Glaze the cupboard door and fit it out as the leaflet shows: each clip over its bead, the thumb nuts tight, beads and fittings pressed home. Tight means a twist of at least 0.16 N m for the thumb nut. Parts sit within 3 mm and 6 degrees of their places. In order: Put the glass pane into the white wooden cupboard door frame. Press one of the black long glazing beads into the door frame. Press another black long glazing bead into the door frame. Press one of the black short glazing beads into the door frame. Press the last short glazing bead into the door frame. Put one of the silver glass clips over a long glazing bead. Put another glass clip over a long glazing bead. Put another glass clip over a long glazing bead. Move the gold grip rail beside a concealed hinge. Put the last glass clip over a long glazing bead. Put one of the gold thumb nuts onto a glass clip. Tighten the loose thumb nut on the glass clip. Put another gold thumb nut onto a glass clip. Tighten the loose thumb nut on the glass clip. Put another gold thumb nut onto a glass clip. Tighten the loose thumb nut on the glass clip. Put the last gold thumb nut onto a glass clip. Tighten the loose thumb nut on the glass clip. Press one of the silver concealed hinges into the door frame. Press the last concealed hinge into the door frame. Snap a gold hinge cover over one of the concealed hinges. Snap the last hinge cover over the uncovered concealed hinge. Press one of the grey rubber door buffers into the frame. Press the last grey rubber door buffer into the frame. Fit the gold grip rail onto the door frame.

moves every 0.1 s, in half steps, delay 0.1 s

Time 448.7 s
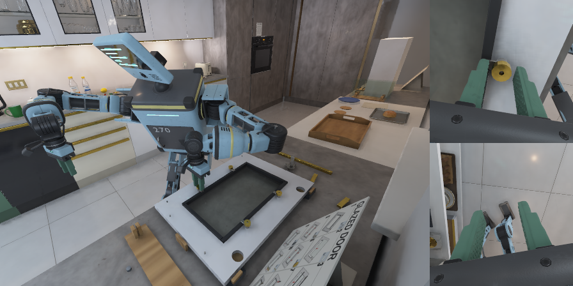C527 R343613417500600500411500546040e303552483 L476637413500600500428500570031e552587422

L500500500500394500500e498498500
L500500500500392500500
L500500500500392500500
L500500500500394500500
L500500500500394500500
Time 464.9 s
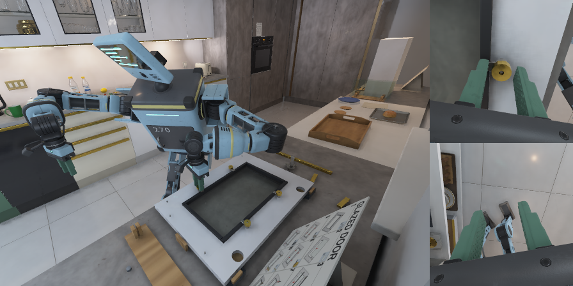C527 R343613417500600500411500546040e303551483 L476637413500600500440500580031e553587422

L500500500500396500500e498500500
L500500500500392500500
L500500500500392500500
L500502500500394500500
L500500500500394500500
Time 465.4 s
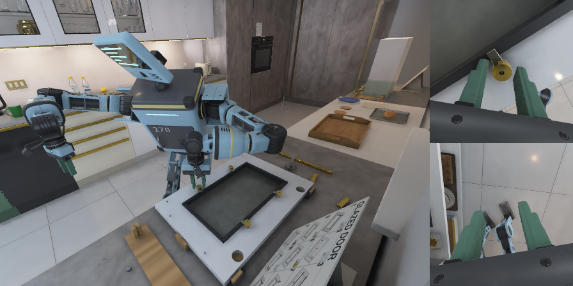C527 R343613417500600500411500546040e303551483 L476637413500600500400500498031e552588422

L500500500500394500500e500502500
L498500500500392500500e500500498
L498500500500394500500
L500500500500394500500
L502498500500392500500
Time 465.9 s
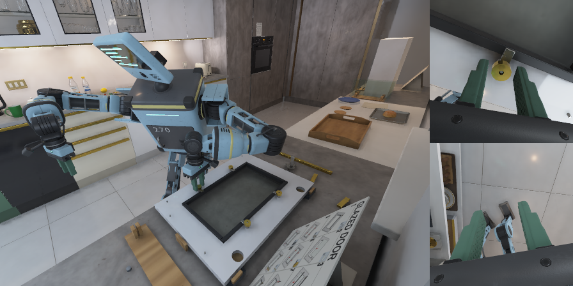C527 R343613417500600500411500546040e303551483 L476637413500600500447500415031e552589422

L500498500500394500500
L500500500500392500500e500502502
L500502498500392500500e502500502
L502500498500392500500
L502502500500394500500
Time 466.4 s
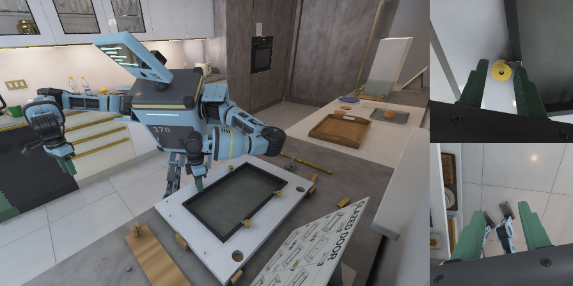C527 R343613417500600500411500546040e303551483 L476637413500600500542500409031e552591423

L500500500500392500500
L498500502500392500500
L500500500500394500500
L500502500500394500500e500502500
L500500500500394500500
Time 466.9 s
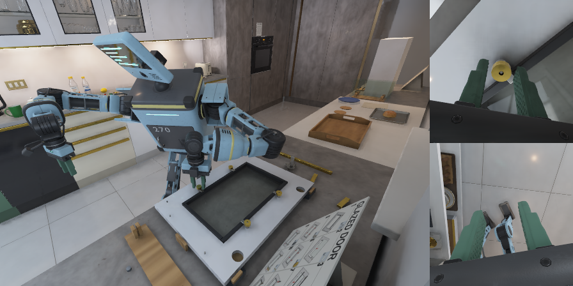C527 R343613417500600500411500546040e303551483 L476637413500600500599500486031e552594424

L500500500500392498500
L500500500500396500500
L500500500500404500500
L502498500500418500500
L500500500500438500500e500500498
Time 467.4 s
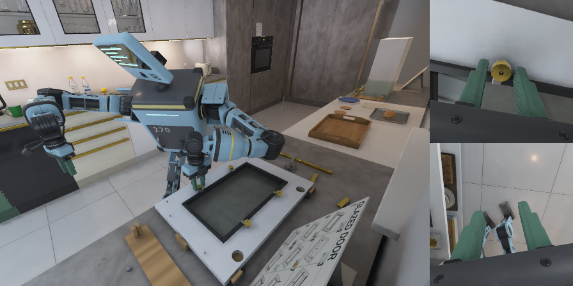C527 R343613417500600500411500546040e303551483 L476637413500600500568500573031e551596424

L498500500500460500500e500498498
L500500500500480500500
hold
hold
L500500500500502500497
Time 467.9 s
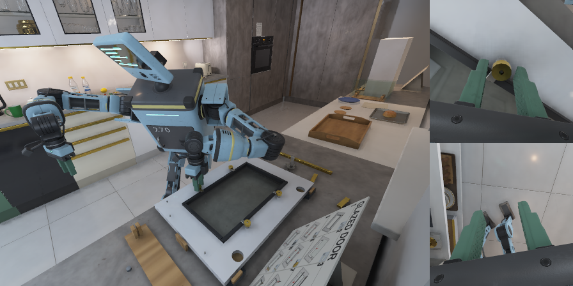C527 R343613417500600500411500546040e303551483 L476637413500600500540500592031e551596424

hold
L500500500500500500497
hold
L500500500500500500497
hold
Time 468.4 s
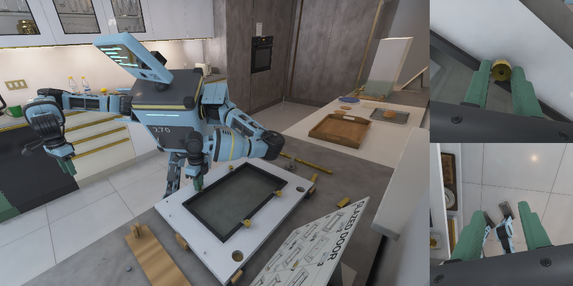C527 R343613417500600500411500546040e303551483 L476637413500600500540500592025e551596424

L500500500500500500497
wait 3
L500500500500522500500
L500500500500548500500
L498500500500574500500
L498500500500596500500
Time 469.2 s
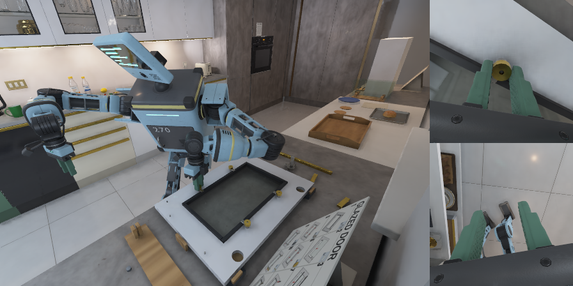C527 R343613417500600500411500546040e303551483 L476637413500600500555500584022e551596424

L498500502500606500500
L500500502500606500500e502488496
L500500502500606500500e502486498
L500500502500606500500e502490498
L500500502500606500500e500492500
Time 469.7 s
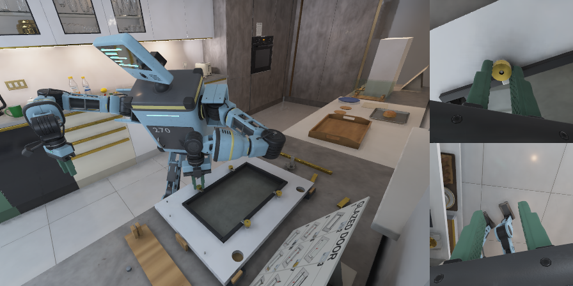C527 R343613417500600500411500546040e303552483 L476637413500600500600500504022e552594423

L500500502500606500500e500492500
L500500502500606500500e502492500
L500500502500606500500e500494498
L500500502500606500500e500494498
L500500502500606500500e500492498
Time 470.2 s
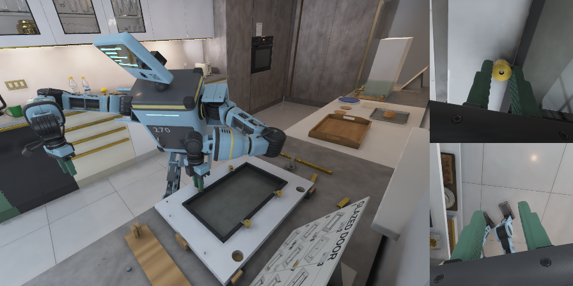C527 R343613417500600500411500546040e303552483 L476637413500600500558500419022e552591423

L502500500500606500500e500492500
L502500500500606498500e500494500
L502500500500608498500e500494498
L502500500500608500500e500494498
L500500500500608500500e502494500
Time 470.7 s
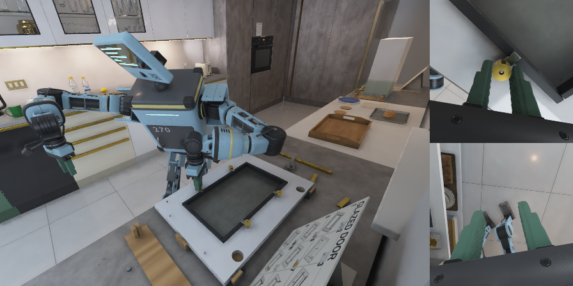C527 R343613417500600500411500546040e303551483 L476638413500600500464500407022e552590422

L500500500500608500500e500492500
L500500500500606500500
L502500500500600500500
L500500500500578500500
L500500500500552500500
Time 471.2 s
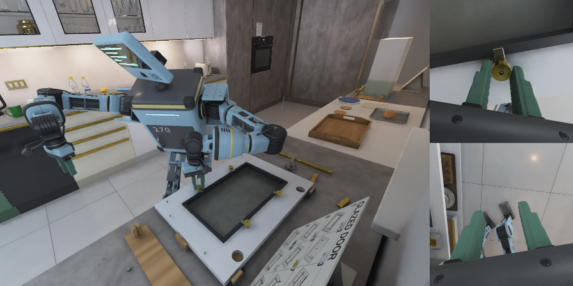C527 R343613417500600500411500546040e303551483 L476638413500600500402500478023e552588422

L500500500500538500500
L500500500500536500500
L500500500500536500500
L500500500500534500500
L500500500500536500500
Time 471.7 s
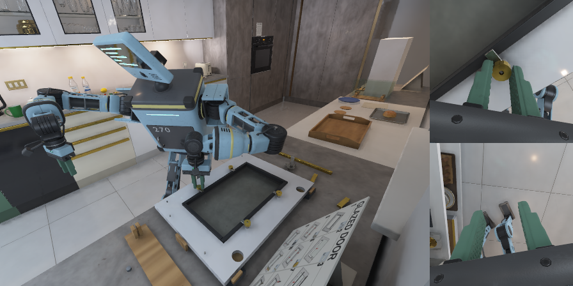C527 R343613417500600500411500546040e303551483 L476638413500600500402500518022e552588422

L500500500500536500500
L500500500500536500500
L500500500500536500500e500492498
L500500500500536500500e500490498
L500500500500534500500
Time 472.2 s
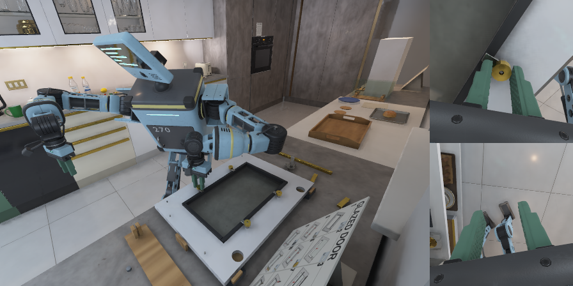C527 R343613417500600500411500546040e303551483 L476638413500600500413500549023e552587422

L500500500500530500500
L500500500500528500500
L500500500500528500500
L500500500500526500500
L500500500500526500500
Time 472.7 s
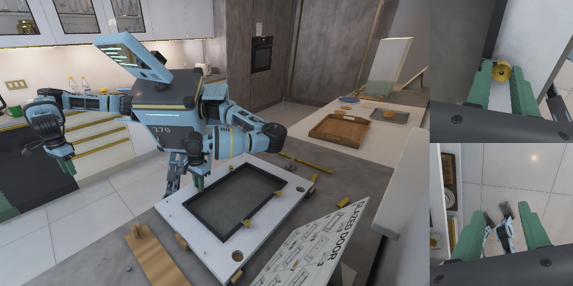C527 R343613417500600500411500546040e303551483 L476638413500600500431500572022e553586422

L500500500500526500500
L500500500500528500500
L500500500500528500500
L500500500500520500500
hold
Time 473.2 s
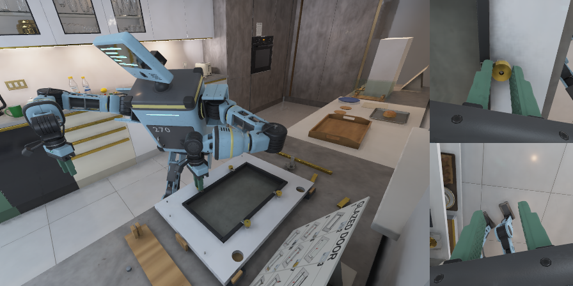C527 R343613417500600500411500546040e303551483 L476638413500600500451500587022e552586422

hold
hold
hold
L500500500500500500509
hold
hold
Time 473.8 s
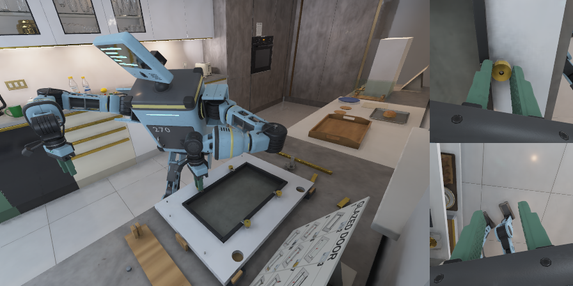C527 R343613417500600500411500546040e303551483 L476638413500600500454500589030e552586422

hold
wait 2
L500500500500478500500
L500500500500452500500
L500500500500426500500
L500500500500404500500e500500498
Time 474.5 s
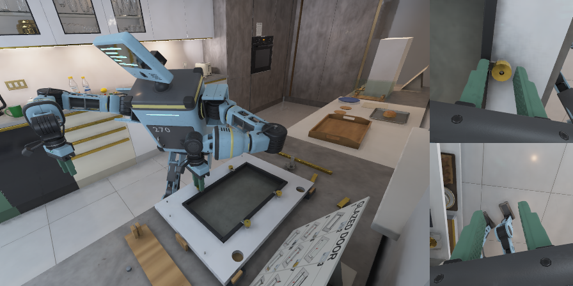C527 R343613417500600500411500546040e303551483 L476638413500600500434500575031e553587422

L500500500500396500500e500500498
L500498500500394500500e500502500
L500498500500392500500e498504502
L500500500500394500500e498506502
L500502500500394500500e500506502
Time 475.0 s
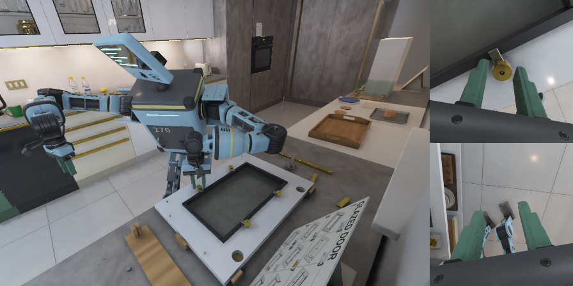C527 R343613417500600500411500546040e303552483 L476637413500600500401500487031e552587422

L500502500500394500500
L500500500500394500500
L500500500500394500500
L500500500500392500500
L498498500500394500500e500502500
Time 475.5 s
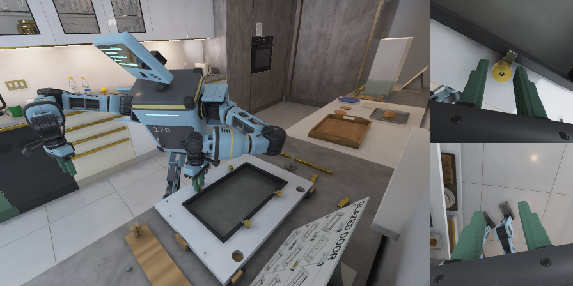C527 R343613417500600500411500546040e303551483 L476638413500600500456500410031e552590423

L500500500500394500500
L500500500500394500500
L500500500500392500500
L500500500500394500500
L500500500500394500500e500502500
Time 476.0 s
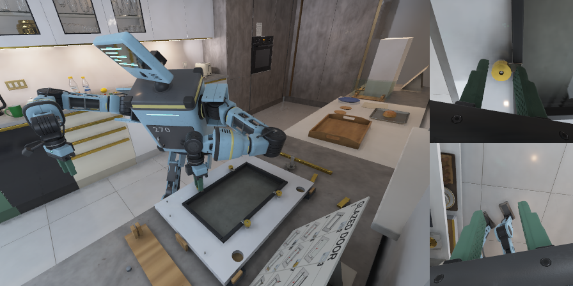C527 R343613417500600500411500546040e303551483 L476637413500600500551500414031e552592423

L500500500500392500500
L502500500500392500500
L500502500500394500500
L500502500500394500500
L500500500500394500500e498504498
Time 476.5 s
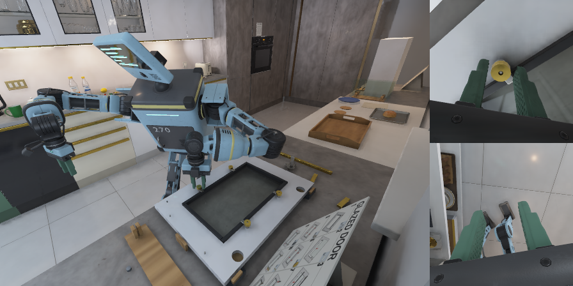C527 R343613417500600500411500546040e303551483 L476638413500600500600500496031e552593423

L500500500500394500500e498502498
L500500500500396500500e496504500
L500500500500404500500
L500500500502416500500
L500500500502440500500
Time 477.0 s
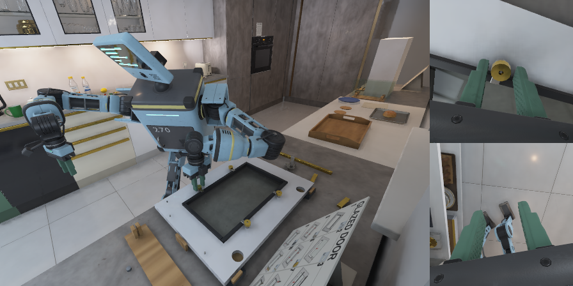C527 R343613417500600500411500546040e303551483 L476638413500600500562500579031e552595424

L500500500500462500500
L500500500500480500500
hold
hold
L500500500500500500497
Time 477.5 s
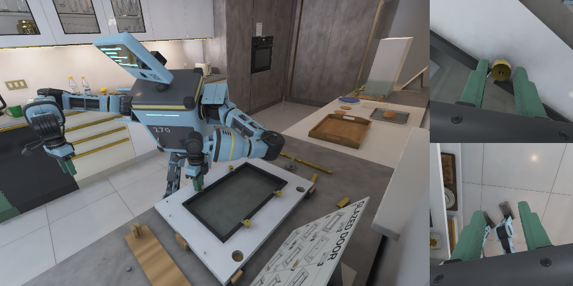C527 R343613417500600500411500546040e303552483 L476638413500600500540500592031e551596424

hold
L500500500500500500497
hold
L500500500500502500497
hold
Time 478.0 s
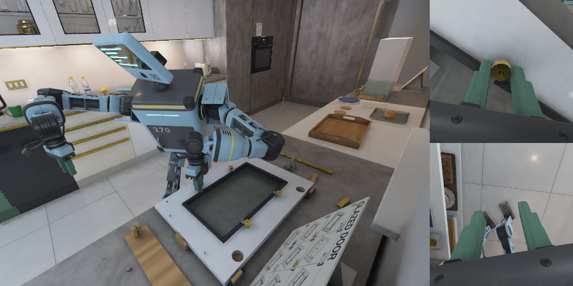C527 R343613417500600500411500546040e303552483 L476638413500600500540500592023e551596424

L500500500500500500497
hold
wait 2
L500500500500522500500
L500500500500548500500
L500500500500574500500
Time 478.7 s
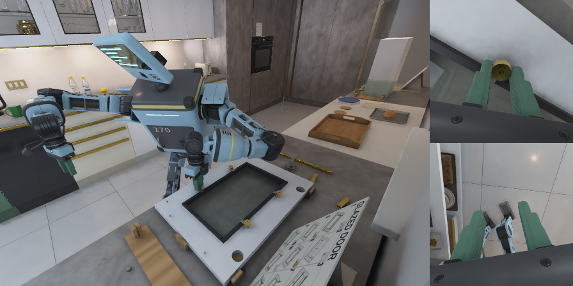C527 R343613417500600500411500546040e303552483 L476638413500600500550500586023e551596424

L500500500500590500500e502488498
L500500500500576500500
L500500500498550500497
L500500500500538500500
L500500500500536500500
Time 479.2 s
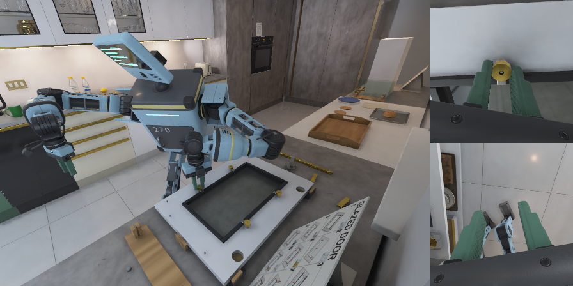C527 R343613417500600500411500546040e303551483 L476638413500600500591500541022e552594423

L500500500500486500507
hold
hold
hold
hold
L500500500500500500492
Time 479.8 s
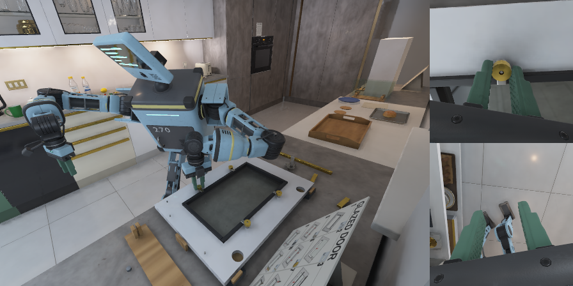C527 R343613417500600500411500546040e303551483 L476638413500600500590500544022e551595424

L500500500500502500500
L500500500500508500500
L500500500500516500500
L500500500500520500500
L498500500500520500500
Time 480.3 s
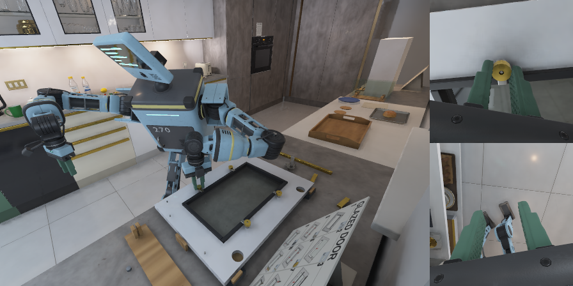C527 R343613417500600500411500546040e303551483 L476638413500600500593500537021e551595424

L498500500500514500500
L500500500500510500500
L500500500500498500500
hold
hold
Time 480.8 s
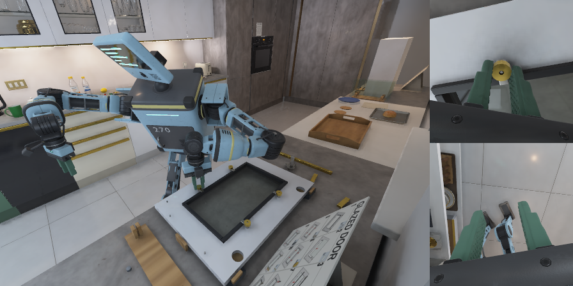C527 R343613417500600500411500546040e303551483 L476638413500600500595500532021e551595423

hold
hold
L500500500500500500519
hold
hold
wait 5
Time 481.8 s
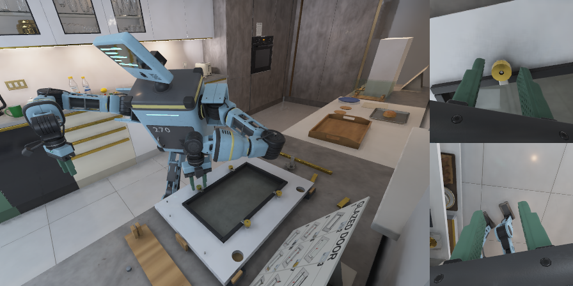C527 R343613417500600500411500546040e303551483 L476638413500600500595500532040e551595423

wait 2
L502476502
L508452503500502500500
L538448505500506500500
L571460509500510500500
L591472512500514500500
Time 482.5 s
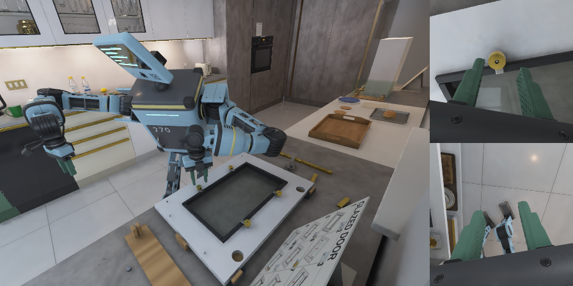C527 R343613417500600500411500546040e303551483 L479630414500600500595500530040e554591425

L597482513500514500500
L595488513500514500500
L595488511502514500500
L597488511502514498500
L599490513500514498500
